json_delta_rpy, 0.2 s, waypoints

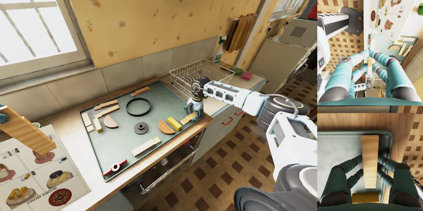R 525 -397 932, 0 0 -100, -97 -26 0, 25, tips 19 -20 130, 19 21 131, -19 21 131, -19 -21 131. L 357 190 1334, 3 -21 -98, 95 31 -3, 0, tips 19 2 130, 19 -7 131, -19 -10 131, -19 10 131. Base. Head -21 44. Camera 130 -29 1496, 67 -26 -69, -36 -93 0

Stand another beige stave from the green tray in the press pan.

{"right": {"position": {"x": -12.3, "y": 14.6, "z": 51.7}, "rotation": {"roll": 0.4, "pitch": -0.3, "yaw": -0.5}, "grip": 0.10, "thumb": {"thumb_x": -0.1, "thumb_y": 24.6, "thumb_z": -11.2}, "index": {"index_x": 0.0, "index_y": -35.3, "index_z": -19.5}, "middle": {"middle_x": 0.0, "middle_y": -36.1, "middle_z": -19.6}, "ring": {"ring_x": 0.0, "ring_y": 36.2, "ring_z": -20.1}}, "left": {"position": {"x": 0.0, "y": -0.4, "z": 0.2}, "thumb": {"thumb_x": -0.6, "thumb_y": -22.3, "thumb_z": -14.8}, "index": {"index_x": 0.0, "index_y": 33.4, "index_z": -24.6}, "middle": {"middle_x": 0.0, "middle_y": 34.9, "middle_z": -24.6}, "ring": {"ring_x": 0.0, "ring_y": -34.7, "ring_z": -24.7}}}
